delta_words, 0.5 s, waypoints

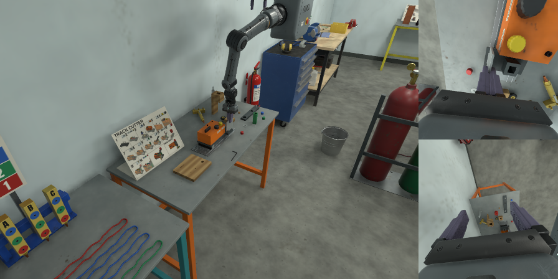R 378 351 2299, 0 100 0, 84 0 -55, 94. L 131 945 1596, 0 100 0, -84 0 54, 4. Base. Camera 1079, -1 57 82, 100 1 0

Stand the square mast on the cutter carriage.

R right 0 L left 1 down 12 near 1 tipaway 0 close 4 B500500500
